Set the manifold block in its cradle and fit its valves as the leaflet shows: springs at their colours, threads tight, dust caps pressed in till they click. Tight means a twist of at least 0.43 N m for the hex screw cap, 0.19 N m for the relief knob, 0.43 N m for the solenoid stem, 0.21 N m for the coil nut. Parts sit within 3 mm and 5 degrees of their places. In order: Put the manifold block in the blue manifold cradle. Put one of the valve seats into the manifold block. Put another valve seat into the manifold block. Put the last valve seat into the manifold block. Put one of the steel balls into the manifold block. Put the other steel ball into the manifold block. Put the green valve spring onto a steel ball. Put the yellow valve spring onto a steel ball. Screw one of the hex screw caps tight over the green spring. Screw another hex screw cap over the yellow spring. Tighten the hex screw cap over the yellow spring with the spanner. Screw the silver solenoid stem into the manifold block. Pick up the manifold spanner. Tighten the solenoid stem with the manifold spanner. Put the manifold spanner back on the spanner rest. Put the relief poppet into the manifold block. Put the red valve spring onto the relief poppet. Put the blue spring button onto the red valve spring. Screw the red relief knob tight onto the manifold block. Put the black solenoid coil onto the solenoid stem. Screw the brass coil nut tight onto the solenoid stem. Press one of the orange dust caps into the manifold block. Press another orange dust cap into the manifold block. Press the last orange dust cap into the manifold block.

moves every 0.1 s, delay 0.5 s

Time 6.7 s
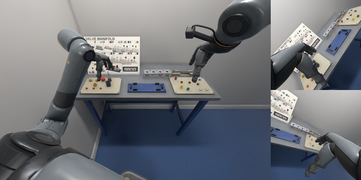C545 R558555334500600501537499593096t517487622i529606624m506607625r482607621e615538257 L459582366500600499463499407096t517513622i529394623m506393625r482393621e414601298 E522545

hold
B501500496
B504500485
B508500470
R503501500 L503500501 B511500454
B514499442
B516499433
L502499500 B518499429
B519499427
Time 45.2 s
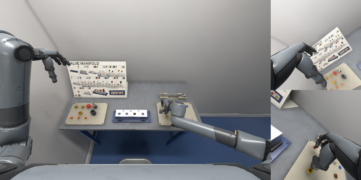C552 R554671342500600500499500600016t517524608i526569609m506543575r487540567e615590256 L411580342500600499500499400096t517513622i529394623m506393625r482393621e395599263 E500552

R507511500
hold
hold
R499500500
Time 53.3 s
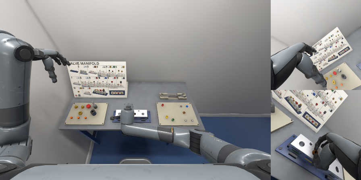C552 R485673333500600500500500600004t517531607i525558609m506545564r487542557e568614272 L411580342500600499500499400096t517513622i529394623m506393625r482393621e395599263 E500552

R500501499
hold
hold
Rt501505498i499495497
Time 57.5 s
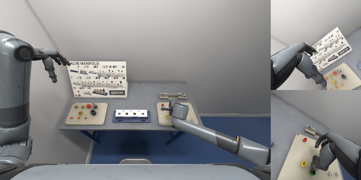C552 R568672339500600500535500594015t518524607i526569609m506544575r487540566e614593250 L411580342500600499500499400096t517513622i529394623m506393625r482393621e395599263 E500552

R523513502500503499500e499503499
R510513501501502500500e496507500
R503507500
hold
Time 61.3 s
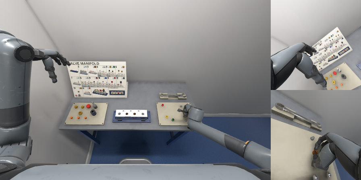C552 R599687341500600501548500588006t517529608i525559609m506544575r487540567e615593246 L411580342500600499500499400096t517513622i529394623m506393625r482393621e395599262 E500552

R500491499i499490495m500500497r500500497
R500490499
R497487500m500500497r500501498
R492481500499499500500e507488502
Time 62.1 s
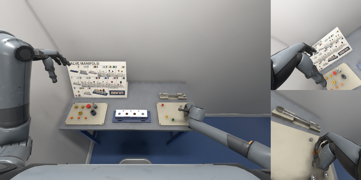C552 R599683341500600501548500588004t516531607i525558609m506544567r487540559e617591245 L411580342500600499500499400096t517513622i529394623m506393625r482393621e395599262 E500552

R447493497500494500500
R448493497500494500500
R448492498500494500500
R448493497499494500500e484516514
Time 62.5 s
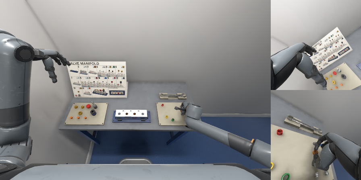C552 R590677340500600500544500590004t516531607i525558609m506544565r487542558e618588246 L411580342500600499500499400096t517513622i529394623m506393625r482393621e395599262 E500552

R448492497499494500500e483515516
R447492497500494500500e480516515
R447493497500494501500e477517515
R448494497500494501500e475516516
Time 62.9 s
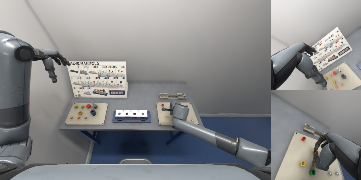C552 R568673339500600500537500593005t516531607i525558609m506545564r487542556e613594249 L411580342500600499500499400096t517513622i529394623m506393625r482393621e395599262 E500552

R448496497500494500500e473515517
R447497497500494500500e470515517
R447499497500494501500e468514516
R448499497500494501500e467512516
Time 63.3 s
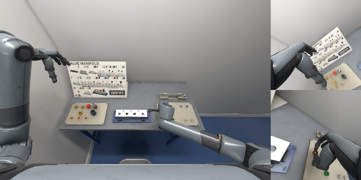C552 R545670338500600500528500596005t516531607i525558609m506545564r487542556e605602255 L411580342500600499500499400096t517513622i529394623m506393625r482393621e395599262 E500552

R448500497500494500500e465510516
R448500496500494500500e463508516
R447499497500494500500e462506515
R447499497500494501500e461504514
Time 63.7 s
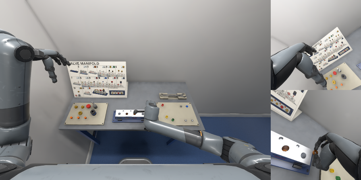C552 R519668336500600500518500598005t516531607i525558609m506545564r487542556e594608263 L411580342500600499500499400096t517513622i529394623m506393625r482393621e395599262 E500552

R449500497500494501500e462502512
R452500497500495500500e463500510
R461503497500496500500i499490494r500501500e469499507
R476507498501497501500
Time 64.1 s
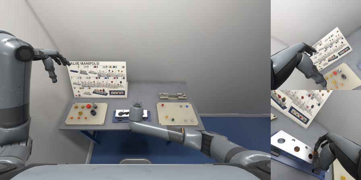C552 R497668335500600500510500600005t516531607i525558609m506545564r487542556e579613270 L411580342500600499500499400096t517513622i529394623m506393625r482393621e395599262 E500552

R489509499
R498506500
R501503500
R501502500
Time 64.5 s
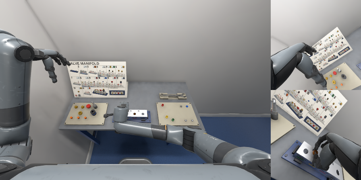C552 R475668333500600500502500600005t516531607i525558609m506545564r487542556e562614275 L411580342500600499500499400096t517513622i529394623m506393625r482393621e395599262 E500552

hold
hold
hold
hold
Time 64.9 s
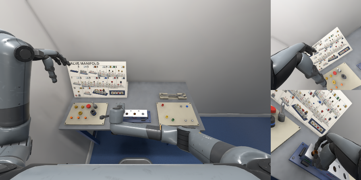C552 R470671333500600500500500600005t516531607i525558609m506545564r486543556e556614276 L411580342500600499500499400096t517513622i529394623m506393625r482393621e395599262 E500552

hold
hold
hold
R500502499
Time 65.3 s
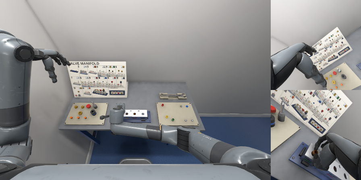C552 R470672333499600500500500600005t516531607i525558609m506545564r486543556e556614276 L411580342500600499500499400096t517513622i529394623m506393625r482393621e395599262 E500552

R500503499
R500503499
R500502500t503509497i499489493
hold
R501501501
R501502501
hold
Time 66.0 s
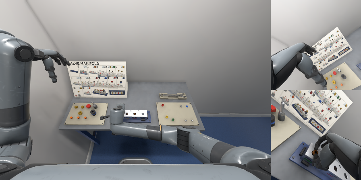C552 R471672333500600500500500600005t516531607i525558609m506545564r486543556e556614275 L411580342500600499500499400096t517513622i529394623m506393625r482393621e395599262 E500552

R500501500
R500501500
R500501499
R500501499
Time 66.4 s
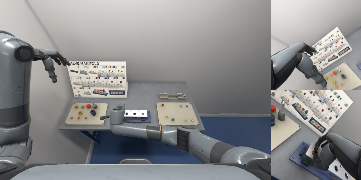C552 R470673333499600500500500600005t517530608i525558609m506545564r486543556e556614275 L411580342500600499500499400096t517513622i529394623m506393625r482393621e395599262 E500552

hold
hold
hold
Rt501505499i500494497
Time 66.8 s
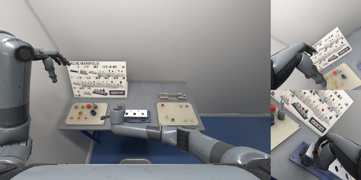C552 R471674333499600500500500600005t517530608i525558609m506545564r486543556e556614275 L411580342500600499500499400096t517513622i529394623m506393625r482393621e395599262 E500552

Rt500500501i500499500
Rt500499500i500501500
Rt500498500i500502500
Rt500497500i500502500
Rt500497500i500503500
Rt500492501i501511500m500499504r500499504
R500501500t500491501i501512500m500500506r500497506
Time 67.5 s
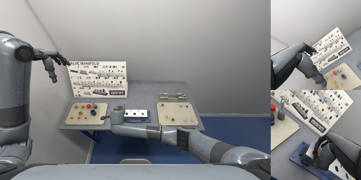C552 R471674333499600500500500600005t517530608i525558609m506545564r486543556e555614275 L411580342500600499500499400096t517513622i529394623m506393625r482393621e395599262 E500552

Rt501493500i501510500m500500506r500498507
Ri501506500m500500506r500499505
Rt500499500i500501500m500499506r500500504
Rt500505499i500495499m500499502r500500501
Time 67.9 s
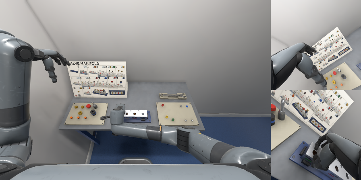C552 R471674333499600500500500600010t517527607i525561609m506545564r486543556e556614275 L411580342500600499500499400096t517513622i529394623m506393625r482393621e395599263 E500552

Rt500510498i499490498m500500497r500500498
Rt500511498i499490497m500500497r500500497
R500499500i500493498m500500497r500500497
R500496500t500496502i501505503m500500504r500500503
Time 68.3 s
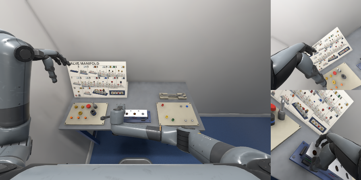C552 R471674333499600500500500600022t518519607i526572608m506544571r487540564e555614275 L411580342500600499500499400096t517513622i529394623m506393625r482393621e395599263 E500552

R503491500r500500504
R507486500
R518487499
R532492498e531499497
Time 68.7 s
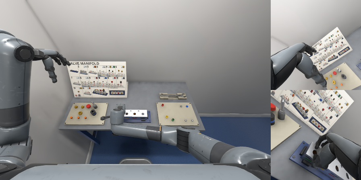C552 R471674333499600500500500600009t518528606i526563606m506544571r487540563e555614275 L411580342500600499500499400096t517513622i529394623m506393625r482393621e395599262 E500552

R544498497e541498493
R551499496e545496488
R553500496e546494485
R553500497e545490485
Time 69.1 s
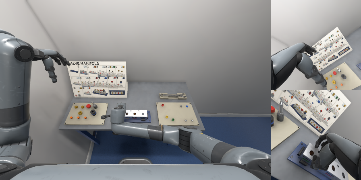C552 R473670333499600501500499600015t518524608i526568609m506544575r487540566e558614275 L411580342500600499500499400096t517513622i529394623m506393625r482393621e395599262 E500552

R552500496e543487484
R552500496
R552501496
R553501497
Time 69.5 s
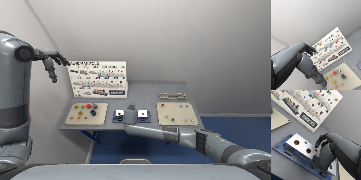C552 R489669332499600501500499600016t517524608i526568609m506544575r487540566e574613272 L411580342500600499500499400096t517513622i529394623m506393625r482393621e395599262 E500552

R553501497e536475483
R553502497e534472484
R552503497
R552504496
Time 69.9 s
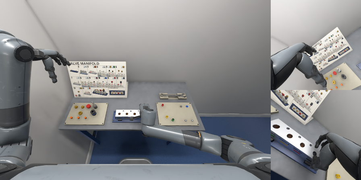C552 R515669330499600501500499600016t517524608i526568609m506544575r487540566e593608264 L411580342500600499500499400096t517513622i529394623m506393625r482393621e395599262 E500552

R552505496
R552505496
R553505496e518469487
R553505497
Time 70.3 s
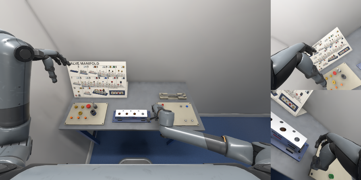C552 R538669329499600501500499600016t517524608i526568609m506544575r487540566e609598256 L411580342500600499500499400096t517513622i529394623m506393625r482393621e395599262 E500552

R552505497
R552505496
R551504496
R548504497
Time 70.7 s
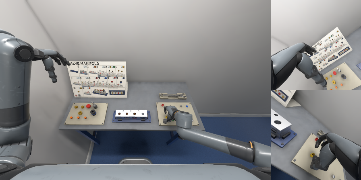C552 R560671327499600501500499600016t517524608i526568609m506544575r487540566e619586247 L411580342500600499500499400096t517513622i529394623m506393625r482393621e395599263 E500552

R538508498
R523514498
R510513499
R503507499
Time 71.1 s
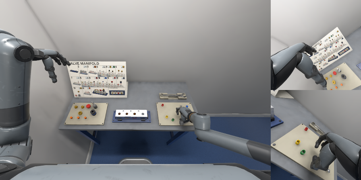C552 R583674326500600500499500600016t517524608i526568609m506544575r487540566e625574242 L411580342500600499500499400096t517513622i529394623m506393625r482393621e395599262 E500552

hold
hold
hold
hold
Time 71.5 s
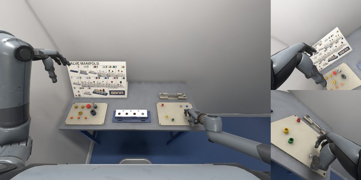C552 R597678325499600500500500600016t517524608i526568609m506544575r487540566e626572238 L411580342500600499500499400096t517513622i529394623m506393625r482393621e395599263 E500552

R499507501t500501500i500499500
R499513501t500504499i500496499m500500499r500500499
R499514500t500502500i500498500m500501500r500500501
R500512500t500502499i500498499m500500499r500500501
R500511500t500505499i499495498m500500498r500500498
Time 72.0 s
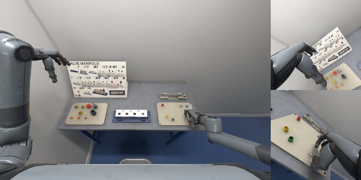C552 R597679325500600500500500600016t517524608i526568609m506544575r487540566e625573238 L411580342500600499500499400096t517513622i529394623m506393625r482393621e395599263 E500552

R500510500t500499500i500499500m500499500r500500499
R500506500t500502499i500497499m500500499r500500499
Rt500498501i500503501m500500502r500500501
Ri500502501m500500501
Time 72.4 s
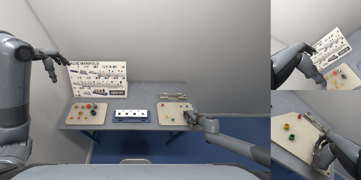C552 R597683325499600500500500600012t518526607i526566609m506544574r487540566e624577238 L411580342500600499500499400096t517513622i529394623m506393625r482393621e395599262 E500552

Rr500500501
Rt500502500i500498500
Rt500505500i500495500
hold
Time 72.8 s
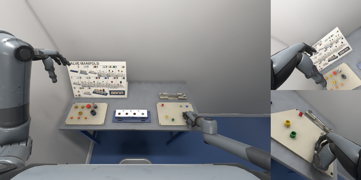C552 R597687325499600500500500600009t518528607i525563608m506544574r487540565e622581237 L411580342500600499500499400096t517513622i529394623m506393625r482393621e395599263 E500552

Ri500495500
Rt500497500i500495500
Ri500495500
Rt500500499i500500499
Rt500503499i500499499m500500498r500500498
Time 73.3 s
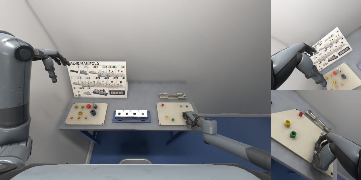C552 R597687325500600500500500600007t518529607i525563609m506544575r487540566e622581237 L411580342500600499500499400096t517513622i529394623m506393625r482393621e395599263 E500552

Rt500502499i500500499m500500497r500500497
Rt500502500i500498500m500500497r500500497
Rm500500497r500500497
R500496500t500502500i500498499m500500497r500501498
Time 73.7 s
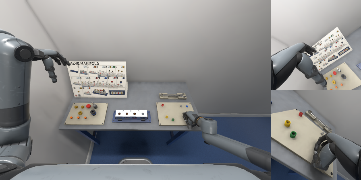C552 R597687325500600500500500600005t517529608i525557609m506544575r487540566e622581237 L411580342500600499500499400096t517513622i529394623m506393625r482393621e395599263 E500552

R501492500i500497499e504490504
R501490500t501503500
R498489500t501503499r500500499
R493484500
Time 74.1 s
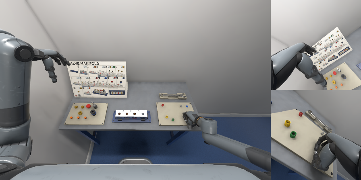C552 R597687325500600500500500600004t517530607i525557608m506544572r487540564e622581237 L411580342500600499500499400096t517513622i529394623m506393625r482393621e395599263 E500552

R485479501
R469483502
R453489503i500496498m500500499
R445492504r500500499
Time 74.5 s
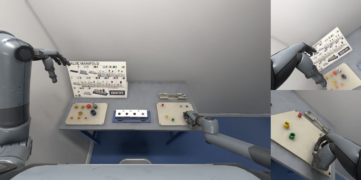C552 R597684325500600500500500600003t517530608i525557609m506544569r487541562e624578238 L411580342500600499500499400096t517513622i529394623m506393625r482393621e395599262 E500552

R444492504t501504499m500500499e492518516
R444491504m500500498
R444491504t501505499i500496498m500501498r500501498
R444492503i500495497m500501498
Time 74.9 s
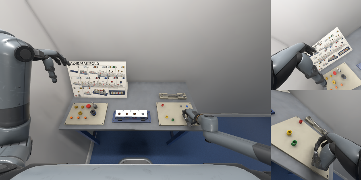C552 R592678325500600501500499600003t517531607i525557609m506544569r487541561e625574240 L411580342500600499500499400096t517513622i529394623m506393625r482393621e395599262 E500552

R444491504m500501498r500501498
R444491504m500500498r500501498e476528522
R444492504e472527524
R444494504m500500499e468528523
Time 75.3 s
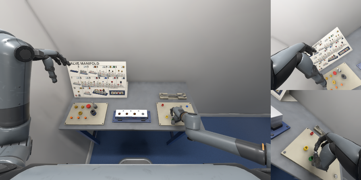C552 R566673327500600501500499600003t517531608i525556609m506544567r487541560e622581246 L411580342500600499500499400096t517513622i529394623m506393625r482393621e395599262 E500552

R444497503e463528522
R444498503e460525522
R443499504
R444500504
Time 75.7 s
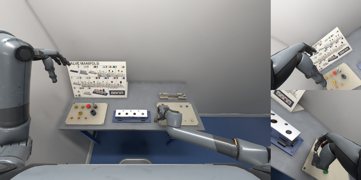C552 R542670329500600501500499600003t517531608i525556609m506545565r486543557e613594253 L411580342500600499500499400096t517513622i529394623m506393625r482393621e395599263 E500552

R444500504e453515520
R444499504e452510520
R444499504e451507517
R446500503e451504514
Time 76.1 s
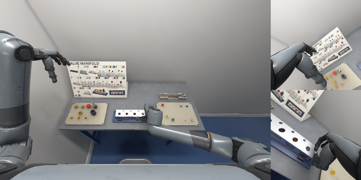C552 R517668330500600500500500600003t517531608i525556609m506545564r486543557e597606263 L411580342500600499500499400096t517513622i529394623m506393625r482393621e395599262 E500552

R451500503e455501511
R465504502
R480509501
R493508500
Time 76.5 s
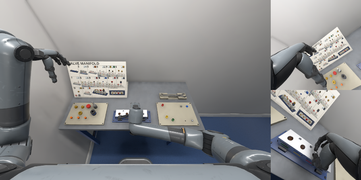C552 R493668332500600500500500600003t517531608i525556609m506545564r486543557e577613271 L411580342500600499500499400096t517513622i529394623m506393625r482393621e395599262 E500552

R499504500
R501503500i500496498
Rt501503499i500497499m500500501r500499501
R500501500i500497498m500499503r500499502
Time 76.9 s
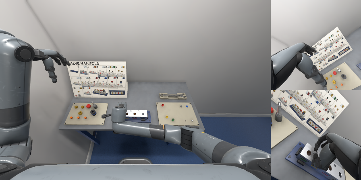C552 R473669333500600500500500600003t517531608i525557609m506545564r486543557e558614276 L411580342500600499500499400096t517513622i529394623m506393625r482393621e396599262 E500552

Rt500502499r500499503
Rm500500503r500499503
hold
hold
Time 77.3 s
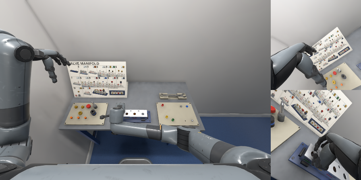C552 R470671333500600500500500600003t517531608i525557609m506545564r486543557e555614276 L411580342500600499500499400096t517513622i529394623m506393625r482393621e395599262 E500552

R500501499
R500502499
R500503499
R500503499
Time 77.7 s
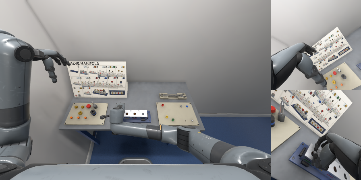C552 R471672333500600500500500600003t517531608i525557609m506544567r487542560e556614276 L411580342500600499500499400096t517513622i529394623m506393625r482393621e395599262 E500552

R500502500
R501502500
hold
hold
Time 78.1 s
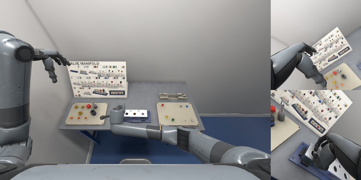C552 R471672333499600500500500600003t517531608i525557609m506545568r487541561e556614276 L411580342500600499500499400096t517513622i529394623m506393625r482393621e395599262 E500552

hold
Rt501501499i500498499
Rt499500500i500499500
Rt500499500i500501500
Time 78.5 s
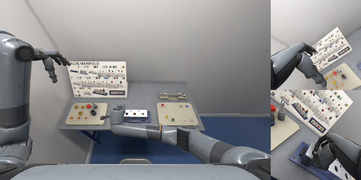C552 R471673333499600500500500600003t517531608i525557609m506545568r487541561e556614275 L411580342500600499500499400096t517513622i529394623m506393625r482393621e395599262 E500552

Rt500498500i500502500
Rt500497500i500503500
Rt500493500i501509500m500499503r500499503
Ri501510500m500499505r500499504
Rt501497500m500500505r500500504
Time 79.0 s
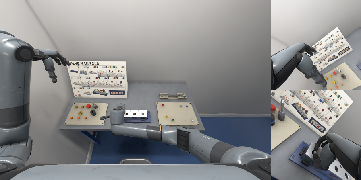C552 R471674333499600500500500600004t517530608i525557609m506545568r487541561e556614275 L411580342500600499500499400096t517513622i529394623m506393625r482393621e395599262 E500552

Rr500500503
Rm500500502r500500502
hold
hold
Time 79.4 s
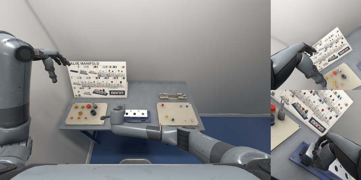C552 R471673333499600500500500600010t517526608i525561609m506544569r487541561e556614275 L411580342500600499500499400096t517513622i529394623m506393625r482393621e395599262 E500552

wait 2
R500499500
R500496500
R503492500
R508487500
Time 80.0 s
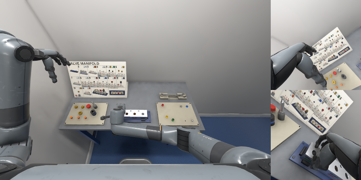C552 R471673333499600500500500600016t518524608i526569609m506544574r487540566e556614275 L411580342500600499500499400096t517513622i529394623m506393625r482393621e395599262 E500552

R519488499
R534493497e532499496
R545499496e542498493
R551500497e545496489
R553500497e546494485
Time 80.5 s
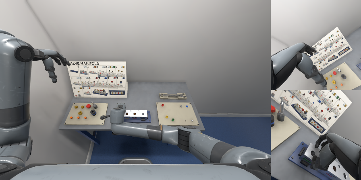C552 R472671333499600500500500600016t518524608i526569609m506544574r487540566e557614275 L411580342500600499500499400096t517513622i529394623m506393625r482393621e395599262 E500552

R553500497e545490484
R552501496e543487483
R553500496e542483482
R553500496e540481482
